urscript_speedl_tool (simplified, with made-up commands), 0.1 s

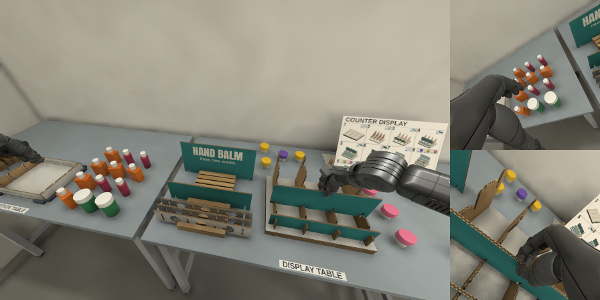R 340 475 371, -1 100 -3, 10 3 99, 0, tips 15 38 125, 24 54 125, 7 53 125, -10 43 56, -22 42 51. L -450 276 255, 0 100 1, 6 1 -100, 96, tips 15 12 123, 21 -106 124, 4 -106 125, -13 -107 122, -28 -104 102. Base. Head -3 39. Camera 1491, 0 62 78, 100 0 0

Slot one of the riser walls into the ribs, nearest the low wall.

right: speedl(in_tool([-0.008, 0.000, 0.021, 0.00, 0.00, 0.00]), a=5)
right: rq_move(254)
right: set_thumb([0.000, 0.000, 0.000])
right: set_index([0.000, 0.000, 0.000])
right: set_middle([0.000, 0.000, 0.000])
right: set_ring([0.000, 0.000, 0.000])
right: set_little([0.000, 0.000, 0.000])
left: speedl(in_tool([0.000, 0.000, 0.000, 0.00, 0.00, 0.00]), a=5)
left: rq_move(0)
left: set_thumb([0.000, 0.000, 0.000])
left: set_index([0.000, 0.000, 0.000])
left: set_middle([0.000, 0.000, 0.000])
left: set_ring([0.000, 0.000, 0.000])
left: set_little([0.000, 0.000, 0.000])
set_base([0.000, 0.000, 0.00])
set_head([0.00, 0.00])
